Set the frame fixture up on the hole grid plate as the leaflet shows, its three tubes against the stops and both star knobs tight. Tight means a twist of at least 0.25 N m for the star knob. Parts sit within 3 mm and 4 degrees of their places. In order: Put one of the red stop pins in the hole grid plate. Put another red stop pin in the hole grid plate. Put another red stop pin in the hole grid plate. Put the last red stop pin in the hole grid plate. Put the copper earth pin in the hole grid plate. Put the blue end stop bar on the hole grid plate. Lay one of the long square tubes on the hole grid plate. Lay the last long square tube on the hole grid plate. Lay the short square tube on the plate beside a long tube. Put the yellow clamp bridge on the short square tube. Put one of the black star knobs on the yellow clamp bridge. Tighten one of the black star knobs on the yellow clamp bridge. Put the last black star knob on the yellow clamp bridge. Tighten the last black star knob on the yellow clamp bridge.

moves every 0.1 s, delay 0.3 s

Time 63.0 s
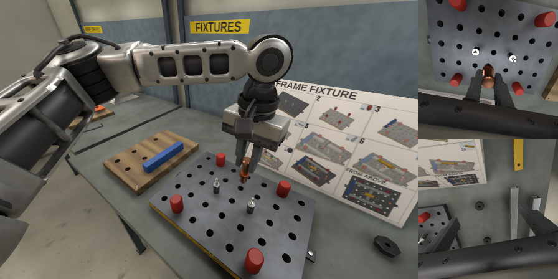C534 R613550293500600500587500450110e622505222 L526565311499600500421499562021e457516318 E519534

L530518471e534505491
L521527480500499499500e523511495
L512531489e512514499
L505525496
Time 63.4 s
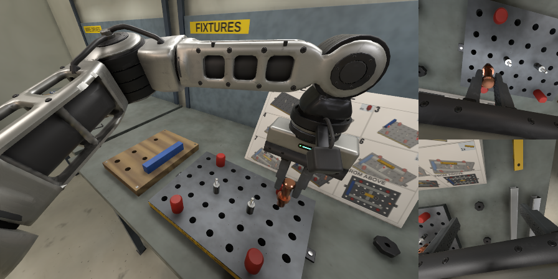C534 R613551293500600500587500450110e622505222 L542568296499600500419499559021e474515314 E519534

L501516499
L499507500
L499502500
hold
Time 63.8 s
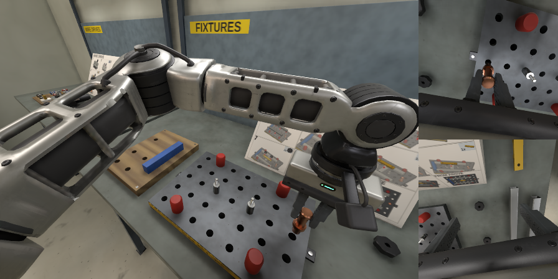C534 R613550293500600500587500450110e622505222 L547579292500600500419500558021e478520314 E519534

hold
L500503500
L500506500
L500508500
L500508500
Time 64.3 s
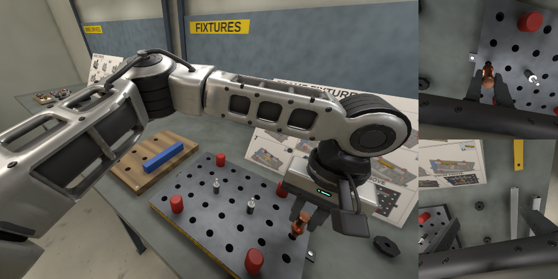C534 R613550293500600500587500450110e622505222 L547581292500600500419500558021e478521314 E519534

L500510500
L500511500
L500510500
L500508500
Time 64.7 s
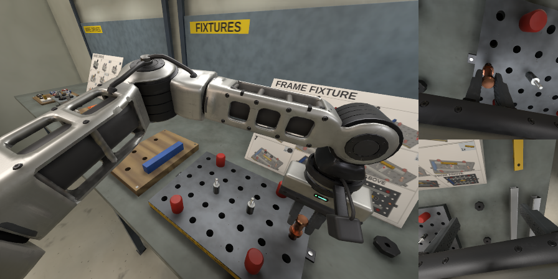C534 R613550293500600500587500450110e622505222 L547584292500600500419500558021e479523315 E519534

hold
L500501500
hold
hold
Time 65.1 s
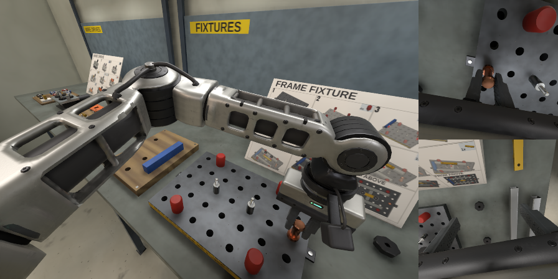C534 R613550293500600500587500450110e622505222 L547588292500600500419500558021e479525315 E519534

L500501500499500500517
hold
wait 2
L500495500
L500487500
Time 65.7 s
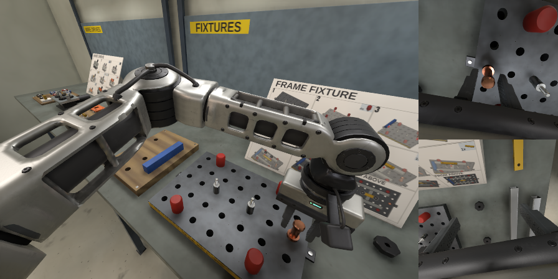C534 R613550293500600500587500450110e622505222 L547588292500600500419500558038e479525315 E519534

L493481506
L481478515
L469482523e465488509
L460492530
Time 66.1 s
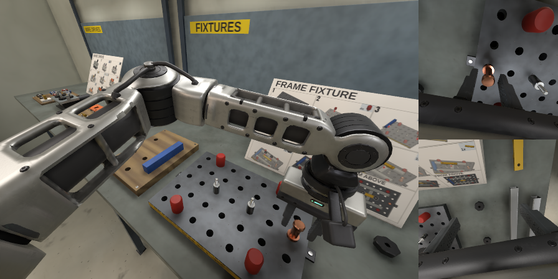C534 R613550293500600500587500450110e622505222 L546584292500600500419500558038e477523315 E519534

L456499533500500500503
L455501534
L456500533500499501500
L456500533e454501499
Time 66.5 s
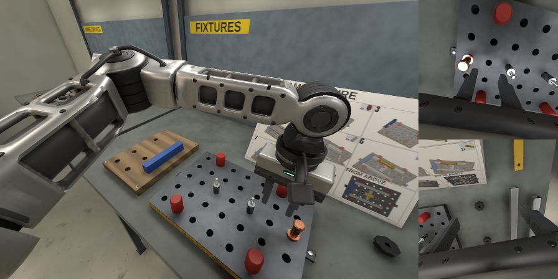C534 R613550293500600500587500450110e622505222 L532578303501600500419501558039e458520319 E519534

L456500533
L456500533
L456501534500500501503
L456500534
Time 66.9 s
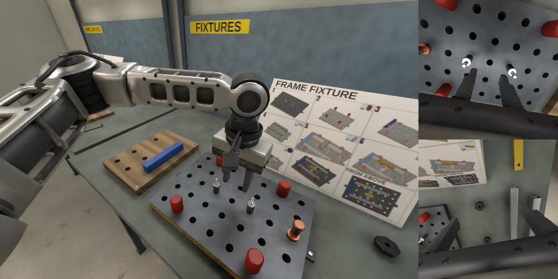C534 R613550293500600500587500450110e622505222 L512579317500600500418500557041e437522319 E519534

L456500533
L456500533e468503487
L456500534e472502487
L456499534e475503487
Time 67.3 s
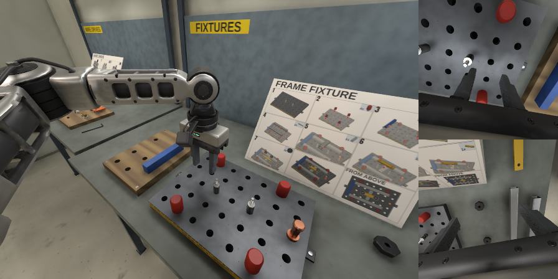C534 R613550293500600500587500450110e622505222 L493579332500600499418500558044e421525315 E519534

L458501531500500500503e480505489
L463503528e485504491
L472505521
L484508513
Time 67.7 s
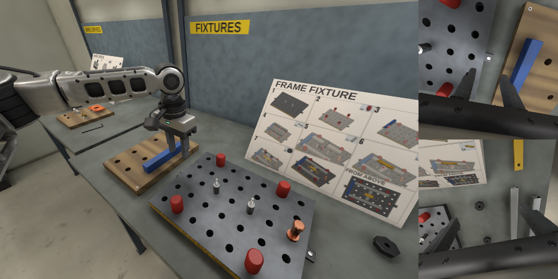C534 R613551293500600500587500450110e622505222 L473579346500600499418500558044e410527309 E519534

L494508505
L498504502
hold
hold
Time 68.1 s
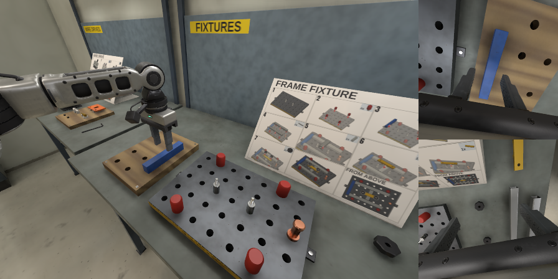C534 R613550293500600500587500450110e622505222 L463581354500600499418501558047e407528308 E519534

hold
L500506500
L500512500
L499520501
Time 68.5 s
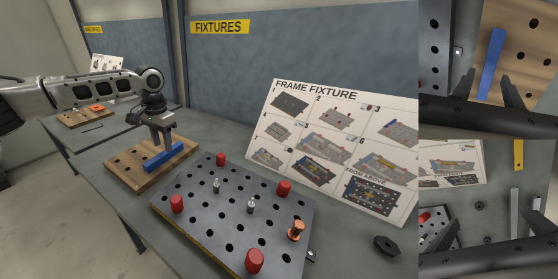C534 R613550293500600500587500450110e622505222 L462582354500600500418500558047e407528308 E519534

L499523501
L500519500
L500512500
hold
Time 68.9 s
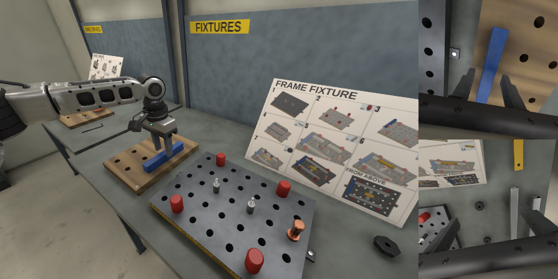C534 R613550293500600500587500450110e622505222 L462590355500600499418500558047e407531308 E519534

L500501500
L500500500501500500464
hold
hold
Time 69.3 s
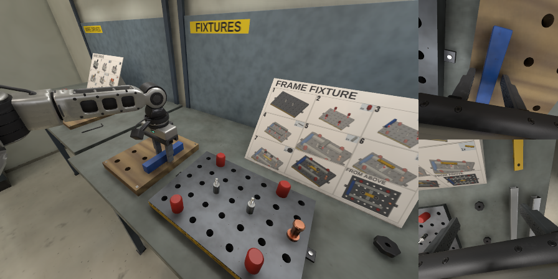C534 R613550293500600500587500450110e622505222 L462593355500600500418500558047e407532308 E519534

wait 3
L500494500
L501486500
L502475499500500500500
L506470496
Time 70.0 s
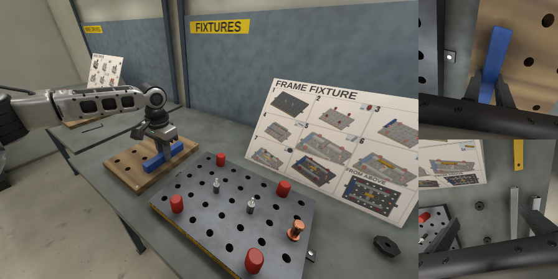C534 R613550293500600500587500450110e622505222 L462593354500600500418500558024e407532308 E519534

L518475486e506489503
L530486476e509491505
L535496470e512494507
L535500470e514497508
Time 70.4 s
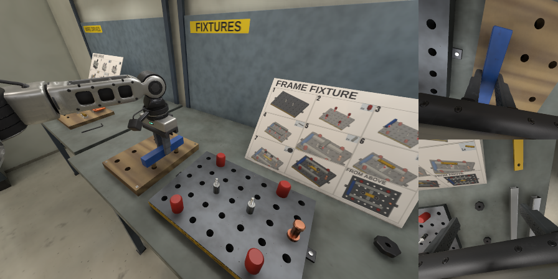C534 R613550293500600500587500450110e622505222 L466583352500600500418500558024e408529308 E519534

L531500474e514499508
L525499478e513499507
L516498485e508497504
L510498491e507497503
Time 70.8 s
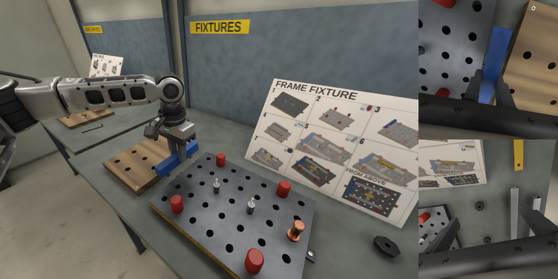C534 R613550293500600500587500450110e622505222 L480584339500600500418500558024e414528312 E519534

Le503498501
hold
L500497499
hold
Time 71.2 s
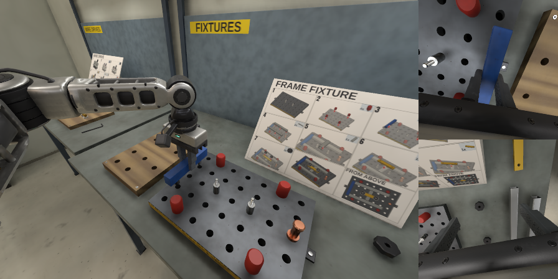C534 R613550293500600500587500450110e622505222 L485584335500600500418500558024e417527313 E519534

hold
L500500500
L500503500
L500506499
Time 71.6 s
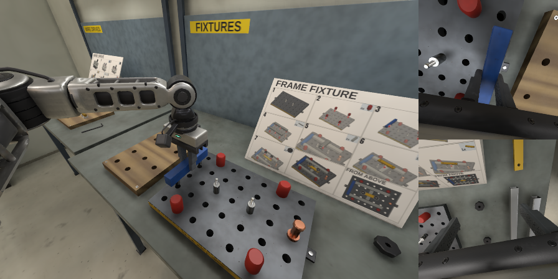C534 R613550293500600500587500450110e622505222 L485584335500600500418500558024e417527313 E519534

L500506499
L500507499
L500508500
L500508500
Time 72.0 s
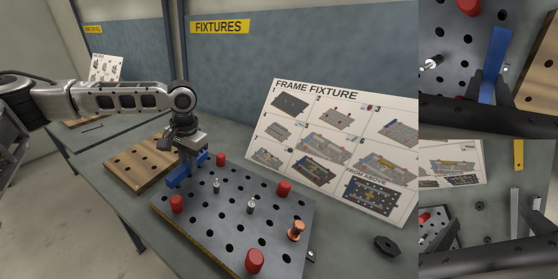C534 R613550293500600500587500450110e622505222 L485588335500600500418500558024e417529313 E519534

L500506500
hold
hold
hold
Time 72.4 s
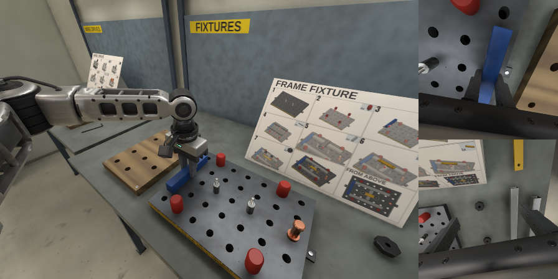C534 R613550293500600500587500450110e622505222 L485592335500600500418500558024e417531314 E519534

E491501
E468504
E439508
E418510
E416510
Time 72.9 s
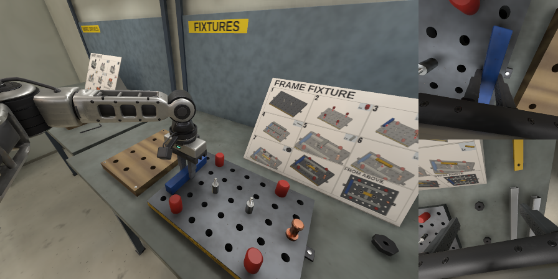C535 R608550301500600500590500456110e622505231 L478592333500600500414500552024e411531307 E515535

E436508
hold
hold
hold
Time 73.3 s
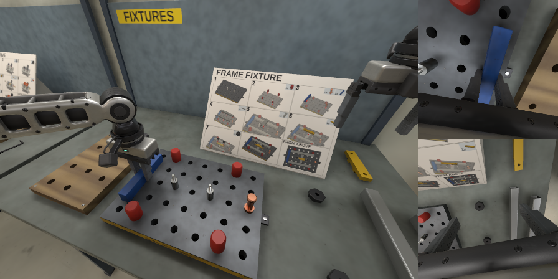C537 R581549330500600500599500485110e615504267 L447591322500600500403500524024e391530277 E497537

hold
hold
hold
R501500499500500500496 L500498500500500500516
R502504495 L500500499
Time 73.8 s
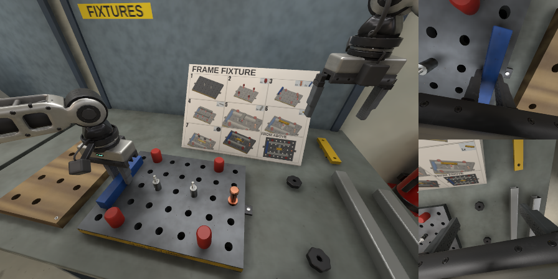C537 R576549334500600500600500491110e613504273 L442591319500600500402500518024e389529271 E494537

R504510490500501500490 L500501499
R508518482500502500500e517520488 L500495499
R512525475500502500489e522529483 L499486499
R515530470500503500500e522531478 L491476499
